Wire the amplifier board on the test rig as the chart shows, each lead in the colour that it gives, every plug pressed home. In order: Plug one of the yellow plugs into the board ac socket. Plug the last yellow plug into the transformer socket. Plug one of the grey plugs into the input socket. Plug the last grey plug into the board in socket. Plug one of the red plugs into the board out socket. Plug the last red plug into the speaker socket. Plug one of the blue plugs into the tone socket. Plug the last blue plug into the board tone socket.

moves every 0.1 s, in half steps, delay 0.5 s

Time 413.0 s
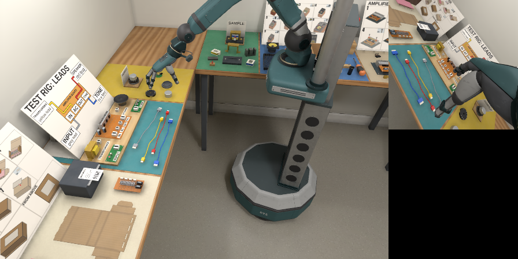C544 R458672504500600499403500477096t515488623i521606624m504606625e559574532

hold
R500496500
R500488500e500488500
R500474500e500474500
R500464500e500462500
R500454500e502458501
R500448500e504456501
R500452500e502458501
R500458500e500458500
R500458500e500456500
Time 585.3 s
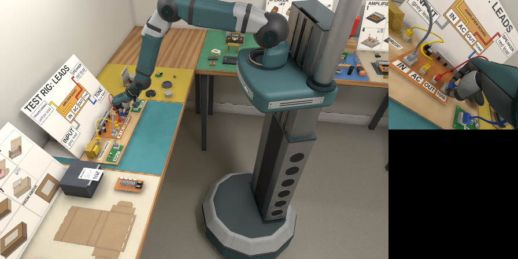C544 R404715505493600506402492520005t514534624i515564625m507544563e474586491

R498496501500498492500t501495500
R496486505500496484500i499501500m500500504
R497486503499496487500m500500504
R498494501t500505500i500495500m500500504
R500502500t500504500m500500501
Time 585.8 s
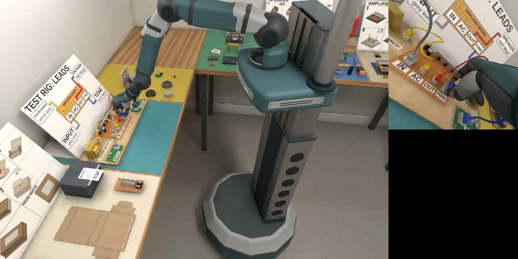C544 R404716505494600506402493520007t514532624i515564625m507544567e474586491

R499504502500500500500t500504500i501494500
R500506500t500503500i500500499
R501506498t500504499i501494498
R499508496t501513496i502485495m500500497
R499510496t502520493i504477492
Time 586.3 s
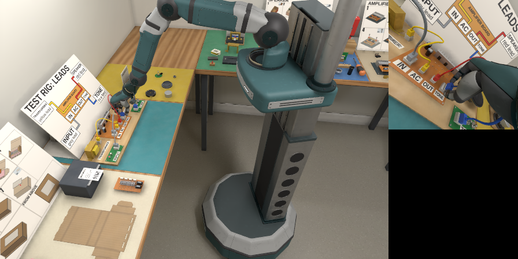C544 R404714506501600505402500517011t515528624i515566626m506544574e474584491

R501516496t502522492i504476491m500500497
R501522496m500500497
R501526496m500500497
R501526498m500500497
R502524501t503522492m500500497
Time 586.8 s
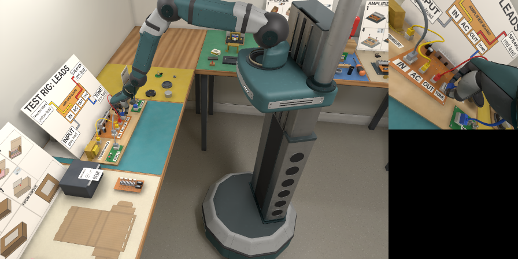C544 R403715506501600505402500518006t515532624i515562625m506544574e474585491

R502520501501498498500
R502514501m500500497
R502506501
R502506501m500500497
hold
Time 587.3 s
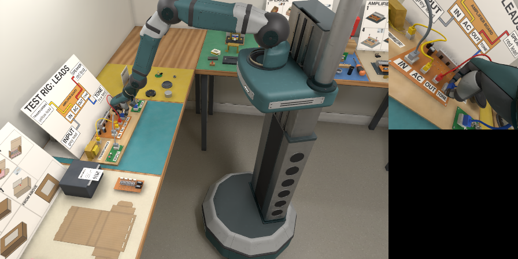C544 R403717505501600505402500517005t515532624i516560625m506544569e473588490

hold
Rm500501498
hold
R502506499t501520493i503481493m500501500
Rt500510497i501492497m500498503
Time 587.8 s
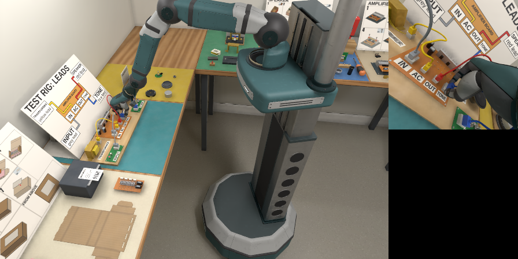C544 R403717505501600506401500517005t516531624i516560625m506544565e473587490

R502498499t500498500i500504500m500500506
R502484501t500493500i500508500m500499507
R501460498t500492500i500508500m500500506
R502428494m500500504
R502418492t500498500i500502500m499500505
R502426494m500500503
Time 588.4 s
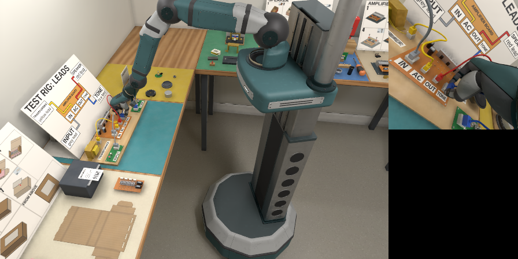C544 R403717505501600506401500517006t516531624i515561625m507544564e473587490

R503436497m500500502
R503440497
R521434493t500497500i500502500
R547422488
R573428485t500493500i500507500
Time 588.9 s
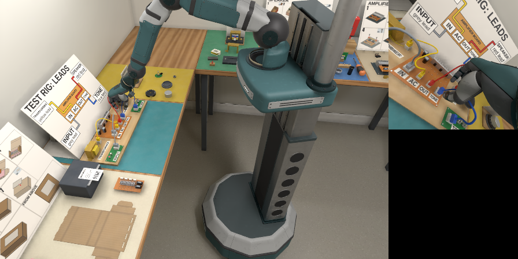C544 R404702504501600506401500517018t515524624i516570625m506543573e476575489

R596452485
R606478486501502498500t500491500i500509500
R605492488499504498500
R596496490t500492500i500507500
R581498492501502498500
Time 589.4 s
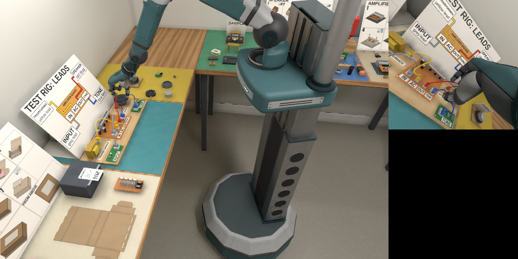C544 R411683502501600506401500516021t515522624i516572625m506544574e483558487

R562500495500502500500t500496500i500504500
R540500499
R521500500
R508502500
hold
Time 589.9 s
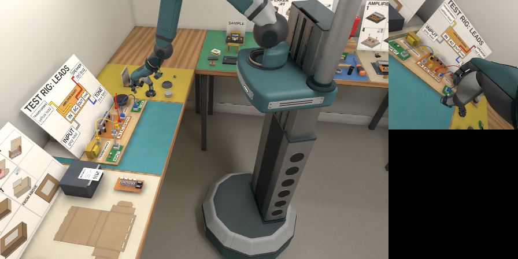C544 R437678499501600506402500518037t515511624i516583625m506544574e493543486

hold
hold
hold
hold
hold
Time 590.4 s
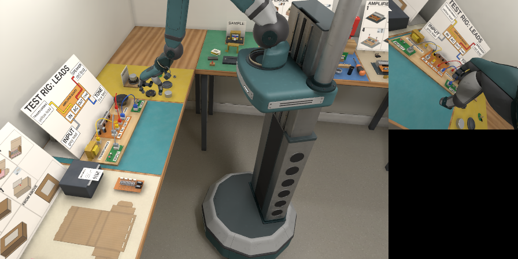C544 R444678498501600506402500519041t515508624i516586625m506544574e496541487

hold
hold
hold
hold
hold
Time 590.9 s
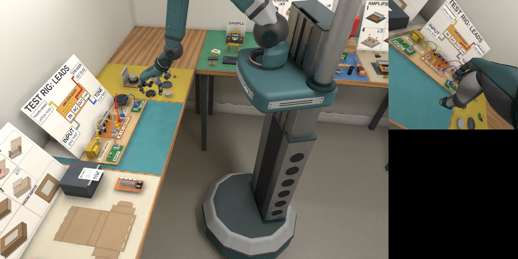C544 R444678498501600506402500519041t515508624i516586625m506544574e496541487

hold
hold
hold
hold
hold
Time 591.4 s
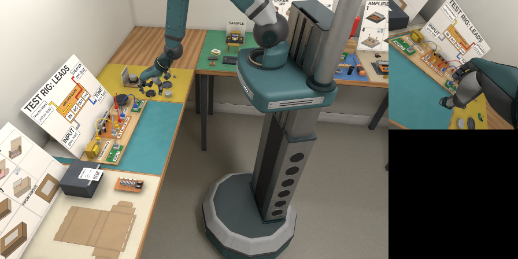C544 R444678498501600506402500519041t515508624i516586625m506544574e496541487

done
